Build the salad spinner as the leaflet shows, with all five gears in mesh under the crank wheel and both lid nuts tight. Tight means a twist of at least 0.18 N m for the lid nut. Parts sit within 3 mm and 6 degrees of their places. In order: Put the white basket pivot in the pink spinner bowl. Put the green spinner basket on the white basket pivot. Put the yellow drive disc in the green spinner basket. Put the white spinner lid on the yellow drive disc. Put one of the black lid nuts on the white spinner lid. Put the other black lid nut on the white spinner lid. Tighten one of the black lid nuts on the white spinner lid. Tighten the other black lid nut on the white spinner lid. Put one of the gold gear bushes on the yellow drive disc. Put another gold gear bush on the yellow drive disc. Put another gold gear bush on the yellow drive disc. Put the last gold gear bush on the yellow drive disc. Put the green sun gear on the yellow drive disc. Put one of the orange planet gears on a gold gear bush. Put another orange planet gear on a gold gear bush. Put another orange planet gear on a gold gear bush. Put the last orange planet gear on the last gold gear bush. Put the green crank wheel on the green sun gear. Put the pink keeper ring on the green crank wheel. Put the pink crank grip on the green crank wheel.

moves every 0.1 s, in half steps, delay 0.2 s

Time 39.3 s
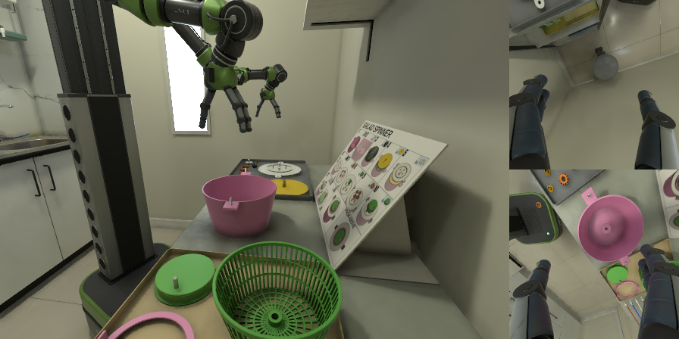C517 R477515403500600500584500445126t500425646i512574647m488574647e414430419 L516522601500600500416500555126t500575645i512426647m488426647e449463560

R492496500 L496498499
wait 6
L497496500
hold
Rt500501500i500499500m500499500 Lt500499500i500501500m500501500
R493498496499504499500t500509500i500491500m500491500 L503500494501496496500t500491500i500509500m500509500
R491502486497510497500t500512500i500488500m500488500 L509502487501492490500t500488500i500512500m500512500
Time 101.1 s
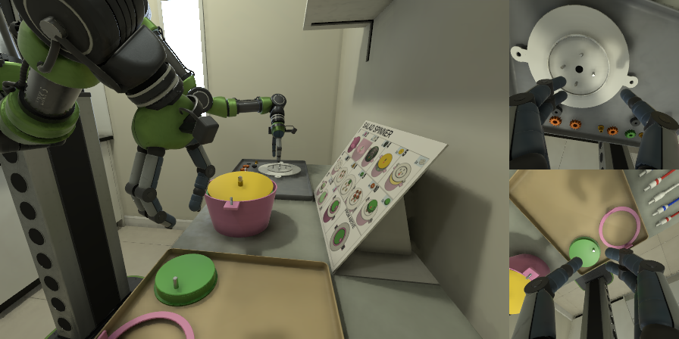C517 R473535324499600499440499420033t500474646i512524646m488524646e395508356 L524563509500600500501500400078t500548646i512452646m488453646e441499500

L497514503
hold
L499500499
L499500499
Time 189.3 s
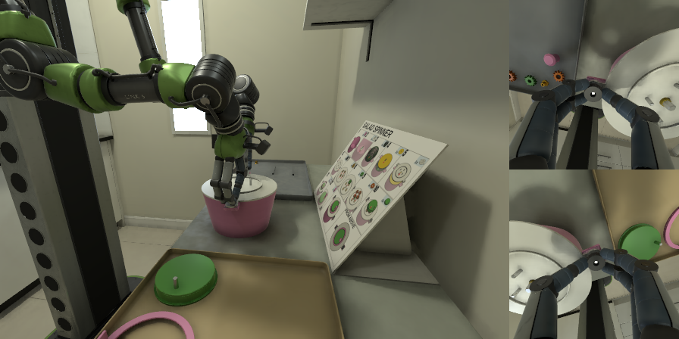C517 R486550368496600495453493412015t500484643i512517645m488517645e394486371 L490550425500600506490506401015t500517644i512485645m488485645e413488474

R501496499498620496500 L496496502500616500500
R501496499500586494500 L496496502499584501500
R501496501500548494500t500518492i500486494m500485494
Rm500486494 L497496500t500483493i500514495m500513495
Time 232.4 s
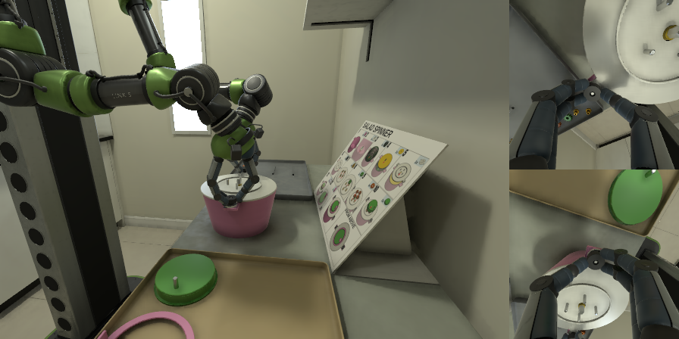C517 R486550368494600499402494479015t500484644i512517646m488516646e386489374 L490550425504600502420505441015t500516644i512484646m488484646e422485470

hold
hold
hold
hold
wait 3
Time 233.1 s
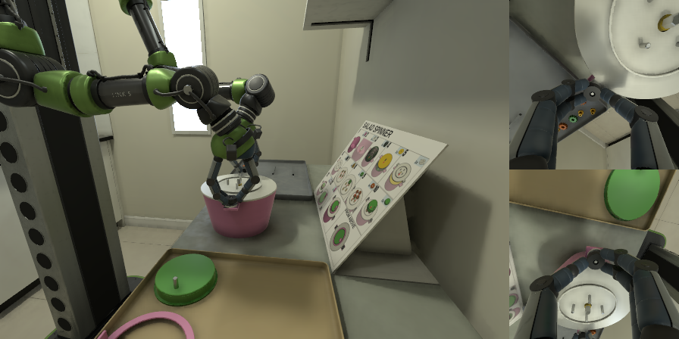C517 R486550368495600499401495485015t500484644i512517646m488515646e385489375 L490550425504600503416504446015t500516644i512484646m488484646e424484469

R497498500500496500500t500510496i500491497m500491497 L499496501499498499500t500489496i500509497m500509497
R496498502500488500500t500499500i500499500m500499500 L499496501500488500500t500501500i500501500m500501500
R496498502500458500500t500498500i500501500m500501500 L500498500500458500500t500501500i500499500m500499500
R496498502500426500500t500498500i500503500m500503500 L500498500500426500500t500502500i500497500m500497500
R497498503500402500500t500498500i500503500m500504500 L500498500500402500500t500502500i500496500m500496500
R497498503500390500500 L500498500500390500500
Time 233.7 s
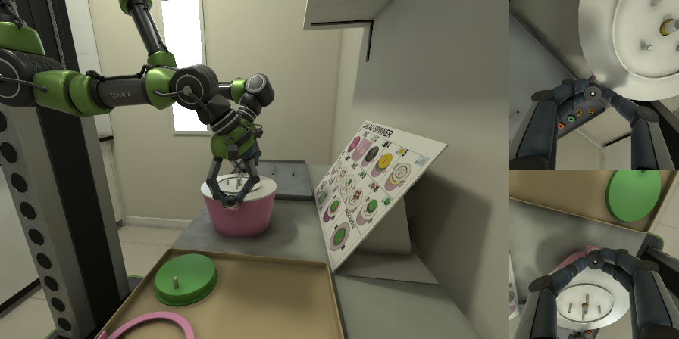C517 R486550368495600498403494478019t500481644i512518646m488516646e385489374 L490550425503600503421505439018t500519644i512484646m488482646e423484469

R497498503501386499500 L500498500500388500500
R497498503501392499500m500503500 L500498500500392500500t500501500i500498500
R499496501503422500500i500501500 L499498499499424499500t500502500i500498500m500499500
R499498501t500498501m500503500 L497498500499458499500i500498500
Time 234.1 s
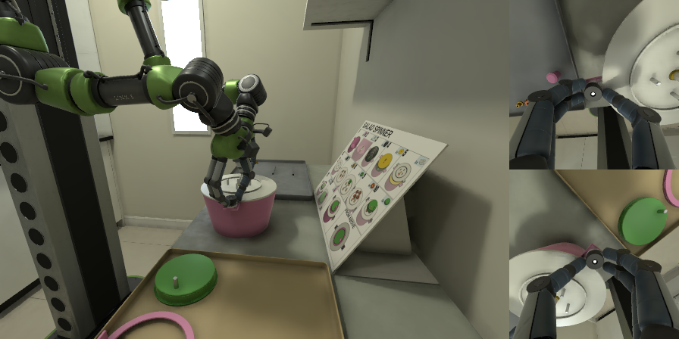C517 R485550368496600495431493428024t500479644i512521646m488520646e390488372 L491550425501600505468505406024t500521644i512480646m488479646e416487473

Rt500497501i500502500 L497500500499484499500i500498500m500499500
R499498501500496500500 Lt500502501m500499500
hold
hold
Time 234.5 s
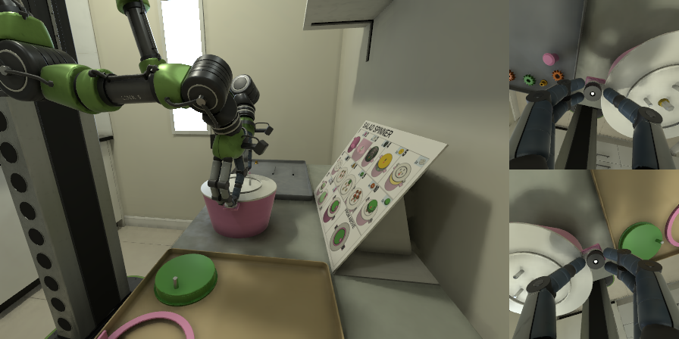C517 R485550368498600495459495409027t500478645i512522646m488523646e394486371 L491550425499600505501505400027t500522645i512478646m488478646e412489475

R497500500500502500500t500504500i500496500m500495500 L497500500500502500500t500496500i500504500m500504500
R497500500500504500500 L497500500500504500500t500496500
R497500500500508500500 L497500500500510500500t500496500m500504500
R499498501500518500500t500504500i500496500m500495500 L499500501500520500500t500496500i500504500m500504500
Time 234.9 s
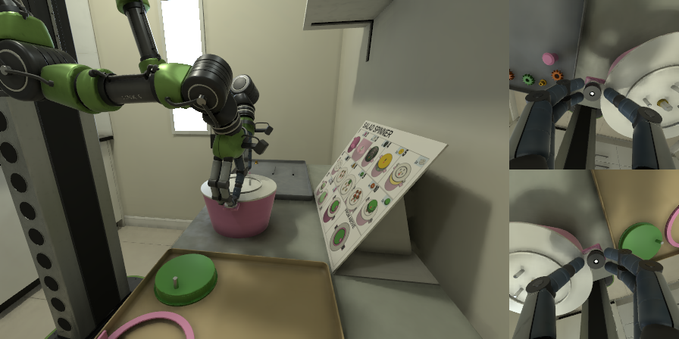C517 R485550368498600495459494409026t500478645i512521646m488521646e394486371 L491550425500600505501505400026t500522645i512479646m488479646e411489475

R500498500500550500500t500499500i500501500m500499500 L497500503500550500500i500504500m500505500
R500498500500582500500t500505499i500496499m500496499 L496500502501580499500t500498499i500502499m500502499
R500498500499600499500t500512495i500490497m500490496 L496500502500600500500t500490496i500507497m500508497
R500498500500606497500t500520491i500485494m500485494 L496500502500606500500t500481491i500513494m500514494
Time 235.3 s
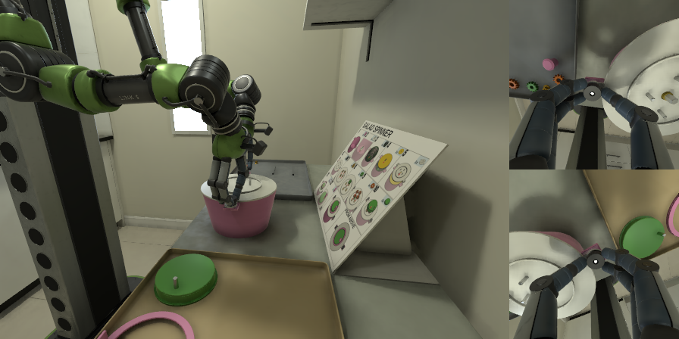C517 R485550368497600495444494417021t500481645i512519646m488518647e393487371 L490550425501600505483505402019t500518645i512482647m488482647e413488474

R500498500500604497500i500485494 L496498502500606500500t500478490i500516494m500517494
R501498499500598497500t500520491i500485494m500486494 L496498502500598500500m500517494
R501496499500570497500t500520491i500484494m500485494 L496496502499570501500
hold
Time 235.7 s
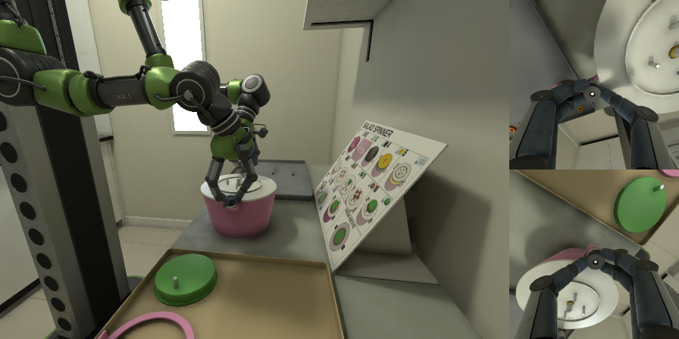C517 R485550368494600498407494463016t500483644i512517646m488515646e387489374 L490550425504600504431505428015t500516644i512485645m488483646e420486471

Lt500482492i500513495m500515494
R499496501 Lt500486495i500509497m500511496
L497498500500502500500
hold
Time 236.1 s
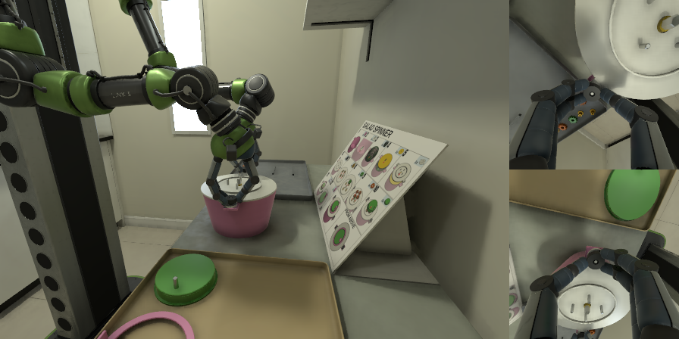C517 R486550368495600499401495485016t500484644i512517646m488515646e385489375 L490550425504600502416504446015t500516644i512484645m488483646e424484469

hold
hold
hold
L499498501
R499496501500502500500
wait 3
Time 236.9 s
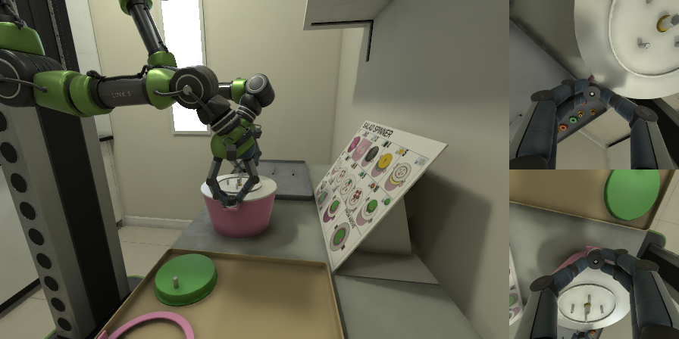C517 R486550368495600499401495485016t500484644i512517646m488515646e385489375 L490550425504600502416504446015t500516644i512484646m488483646e424484469

R496496502500496500500t500515494i500488496m500488496 L499498501500496500500t500490496i500507498m500509497
R496496502500486500500t500505498i500496499m500496499 L499498501500486500500t500496499i500502499m500503499
R496496502500456500500t500499500i500501500m500501500 L499498501500458500500t500501500i500499500m500499500
R496496502500426500500t500498500i500502500m500502500 L500498500500426500500t500502500i500498500m500498500
R496496502500402500500t500497500i500503500m500504500 L500498500501402501500t500503500i500497500m500497500
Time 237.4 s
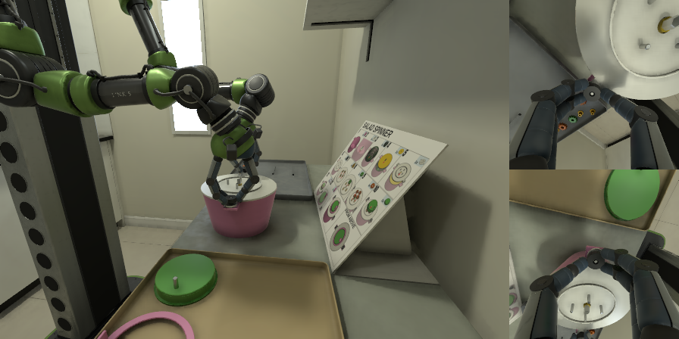C517 R486550368494600499402494483016t500483644i512518646m488515646e385489375 L490550425504600502417504444016t500517644i512484646m488482646e424484469

R497498503500392500500 L500498500500390500500t500503500i500496500m500497500
R497498503501386499500 L500500500500388500500i500497500
R497498503501392499500m500503500 L500500500500392500500
R499498501503422500500t500498500i500501500m500503500 L500498500499424499500t500502500i500499500m500499500
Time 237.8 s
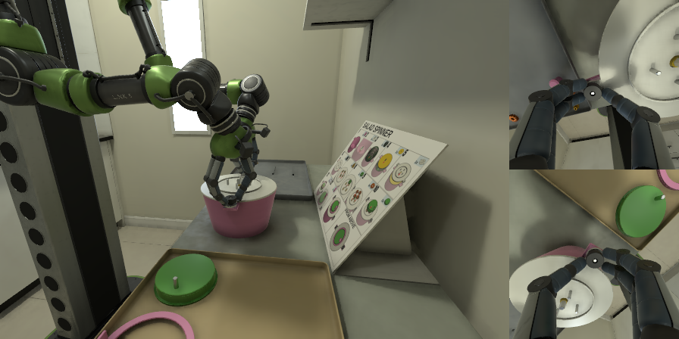C517 R485550368495600496420493440023t500480644i512521646m488518646e388488373 L490550425502600505453505412022t500520645i512481646m488480646e418486472

R499498501t500497501i500501500 L497498500499458499500
R500498500501484501500m500502500 Li500499500
Rt500498501i500501500m500502501 Lm500499500
hold
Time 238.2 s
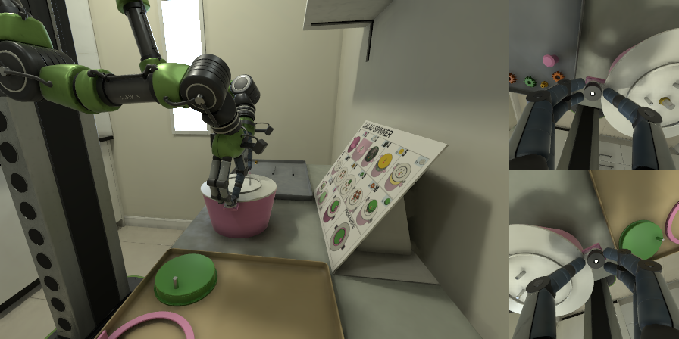C517 R485550369498600495458494409027t500478644i512522646m488521646e394486371 L491550425499600505499505400026t500522645i512479646m488478646e412489475

Lt500501501i500499501
Rt500504500i500496500m500495500 Lt500497501i500504501m500505500
R499498501500502500500 L499500501500502500500m500505500
R499498501499506499500t500505500i500496500m500494500 L499500501500506500500t500496500i500505500
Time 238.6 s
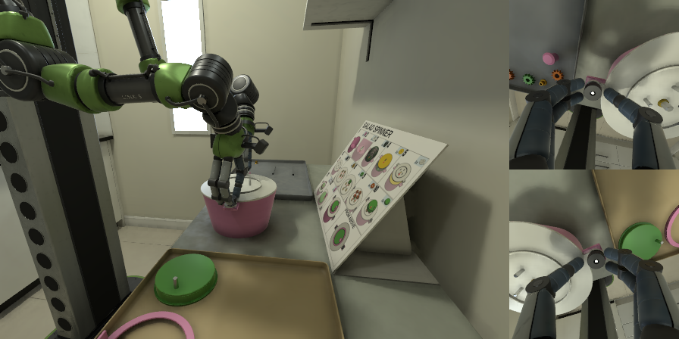C517 R485549369498600495460494409030t500476645i512523646m488523647e394486371 L490550425500600505501505400028t500523645i512478646m488477646e411489475

R499498501499512499500t500504500i500495500m500495500 L499500501500512500500t500495500i500505500m500505500
R499500501500534500500t500502499i500498499m500498499 L499500501500534500500t500495498i500505498m500504499
R500500500500568500500t500508497i500493498m500493497 L497500500500566500500t500487495i500511496m500510497
R500500500500592500500t500515493i500488495m500487494 L497500500500594500500t500480490i500517493m500516493
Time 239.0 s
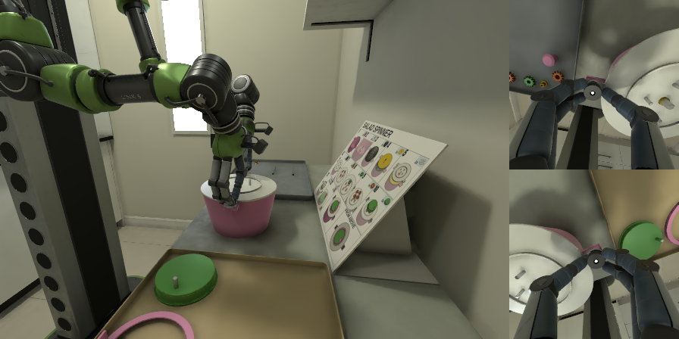C517 R485549368498600495456494411020t500482645i512519647m488518647e394486371 L490550425500600505496505400019t500519645i512482647m488482647e412489475

R500498500500604497500t500518492i500486495m500485494 L496500502500604500500
R500498500500606497500t500519491i500484494m500484494 L496498502500606500500t500480491i500517493m500516493
R501496499500604497500t500520491i500483494m500483494 L496498502500604500500t500480491i500518493m500517494
R503496500500586497500 L496498502499586501500t500479491
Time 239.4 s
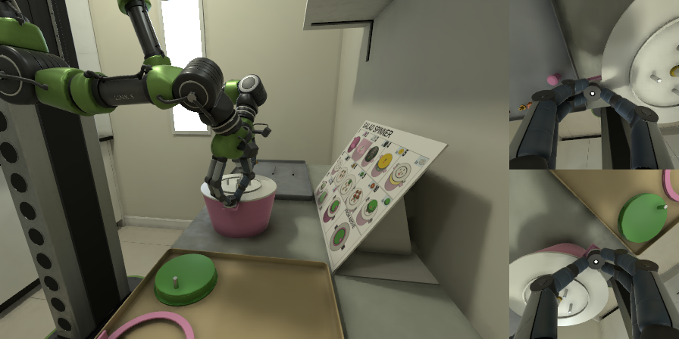C517 R485550368495600496418494443016t500484644i512517646m488517646e389488373 L490550425503600505449505414015t500516644i512484646m488484646e418487472

R501496501500554497500 L496498502499554501500
hold
hold
hold
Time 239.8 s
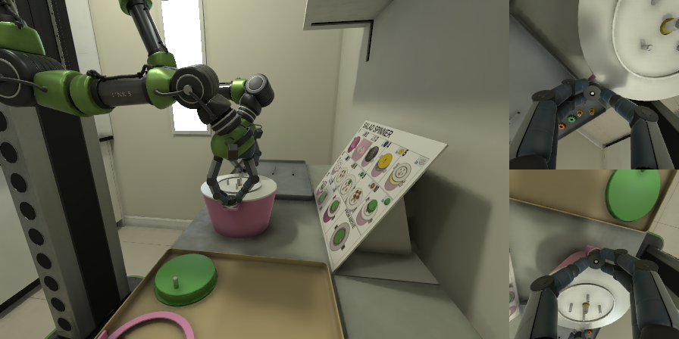C517 R486550368494600499401494484015t500484644i512517646m488516646e385489375 L490550425504600502417505444015t500516644i512484646m488484646e424484469

Rt500518492m500485494 Lt500481491i500517493m500517493
Rt500514495i500487496m500488496 Lt500486494i500513495m500513495
R499498501500496500500t500505499i500496499m500496499 L500498500500496500500t500495499i500505499m500504499
R496498502500488500500t500499500i500501500m500501500 L500498500500488500500t500501500i500499500m500499500
R496498502500458500500t500498500i500502500m500502500 L500498500500458500500t500502500i500498500m500498500
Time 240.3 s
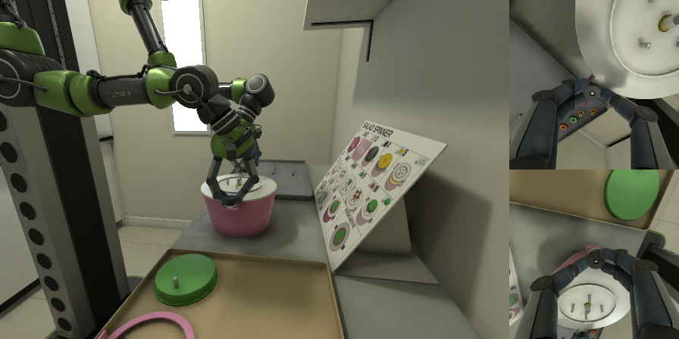C517 R486550368495600499401494485016t500484644i512517646m488516646e385489375 L490550425504600502416505446015t500516644i512484646m488484646e424484469

R494498503500426500500t500497500i500503500m500503500 L500498500500426500500t500503500i500497500m500497500
R494498503500402500500i500503500m500503500 L500498500500402500500t500503500i500496500m500497500
R497498503500390500500 L500500500500390500500m500497500
R497498503501386499500t500499499 L500500500500388500500
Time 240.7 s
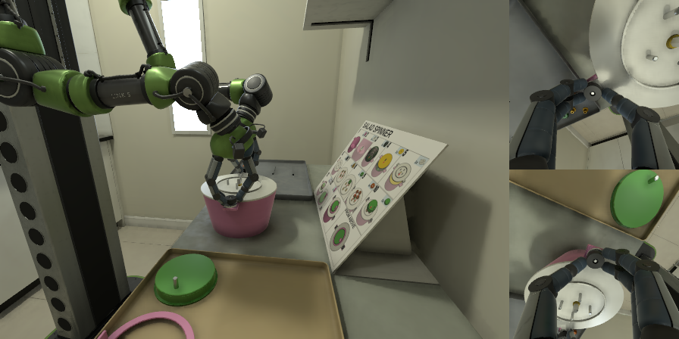C517 R485550368495600497409494460022t500481645i512520646m488519646e386489374 L490550425503600504433505426021t500520644i512481647m488481647e422485470

R499498501501392499500m500502500 L500500500499392499500t500501500i500498500m500498500
R499498501503422500500t500498500i500501500 L500498500499424499500t500501500
Rt500497501m500502500 L497498500497458500500
Ri500501500 Lt500501500
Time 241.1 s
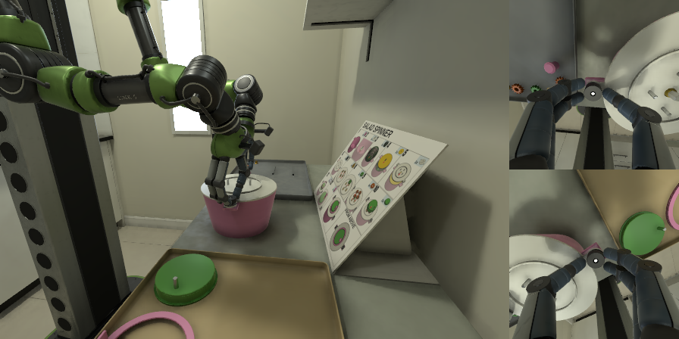C517 R485550369498600494449494414025t500479644i512522646m488521646e391487372 L491550425500600506489506401025t500521644i512478647m488478647e414488474

Rt500498501i500501500 Lt500502501i500499500
Rt500498501m500501500
hold
Rt500504500i500495500m500496500 Lt500496501i500505500m500505500
R499498501500502500500 L500500500501502499500
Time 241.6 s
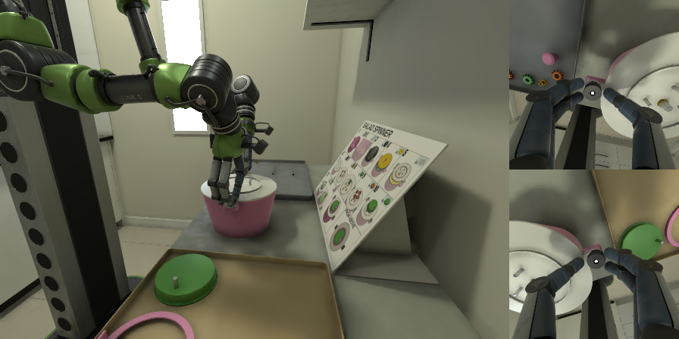C517 R485550369498600495460495409030t500476645i512523647m488523646e394486371 L491550425499600504501504400028t500523645i512477647m488477647e412489475

R499498501500506500500t500505500i500495500 L499500501501506499500t500495500i500505500m500505500
R499498501500512500500t500504500i500498500m500495500 L499500501500512500500t500498500i500502500m500502500
R500500500499534499500t500502499i500497499m500499499 L499502501500534500500t500494498i500505499m500505499
R500500500499566499500t500508497i500492497m500494498 L497502503500568500500t500486494i500511496m500511496
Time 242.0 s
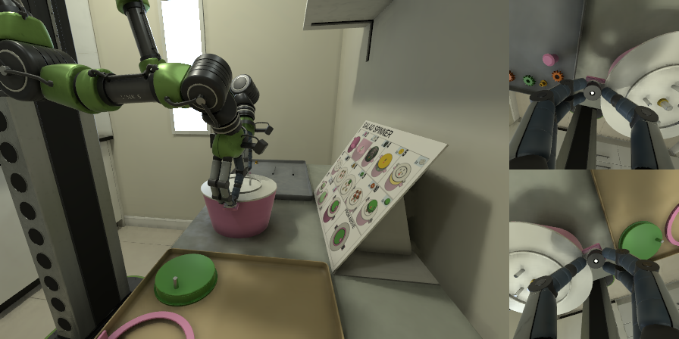C517 R485549369497600495458495409022t500480645i512520647m488519646e394486371 L491550425500600505499505400020t500519646i512482647m488481647e412489475

R500500500499592499500t500514494i500487495m500489496 L496500502500594500500t500479490i500517493m500517493
R500498500501604499500t500515494i500487496m500488496 L496500502500604500500m500515494
R501498501500606497500t500513494i500489496m500489496 L496498502500606500500m500515494
R503496500500604497500t500512495 L494498503500604500500t500480491i500516494m500516494
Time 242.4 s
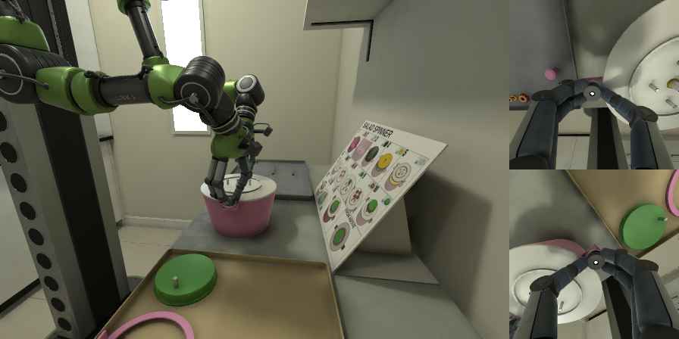C517 R485550368495600496428494431017t500484644i512517646m488517646e390488372 L491550425502600505462505408015t500516644i512484646m488484646e416487473

R503496500500586497500 L496498502499586501500t500480491i500518493m500516494
R504496501500554497500t500514494i500488495m500487495 L497498500499554501500
Rt500516493i500486495m500485494 Lt500480491i500520492
Rt500518491i500484493m500483493 L499498499500510500500
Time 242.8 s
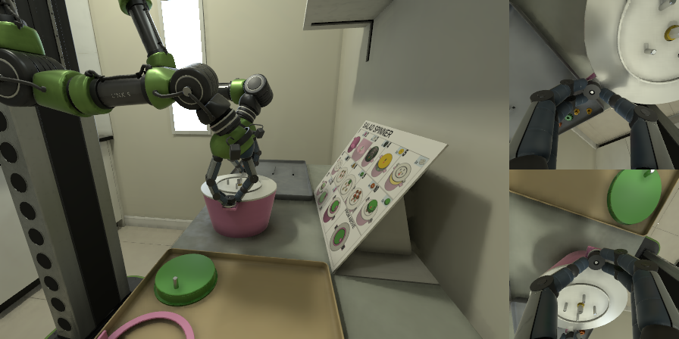C517 R485550368494600499402494479016t500484644i512517646m488517646e386489374 L490550426504600503420505440014t500515644i512482646m488485646e423485470

Ri500484494
Rt500518492
R497498503t500513494i500488495m500487495 Lt500486494i500515494m500511496
R496498504500498500500t500505499i500496499m500496499 L501498499500498500500t500495499i500505499m500504499
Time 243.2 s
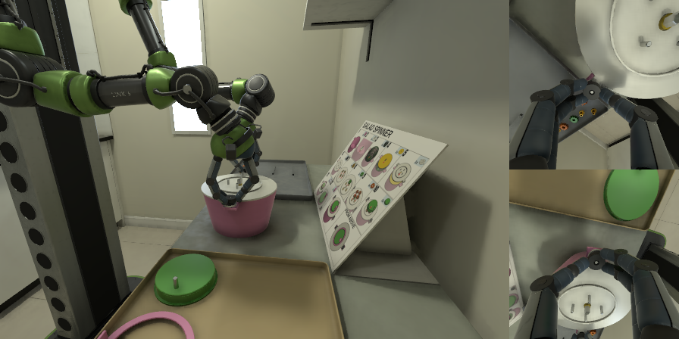C517 R486550368495600499401495486015t500485643i512517646m488517646e385489375 L490550426504600502416505446014t500515644i512482646m488485646e424484469

R496498504500496500500t500499500i500501500m500501500 L501498499500496500500t500501500i500499500m500499500
R496498504500494500500t500498500i500502500m500502500 L503498497500494500500t500502500i500498500m500498500
R496498504500492500500t500497500i500503500m500503500 L501498499500494500500t500503500i500497500m500497500
R497498503 L501498499500494500500t500503500i500497500m500496500
R499498501500492500500 L501498499500492500500i500497500
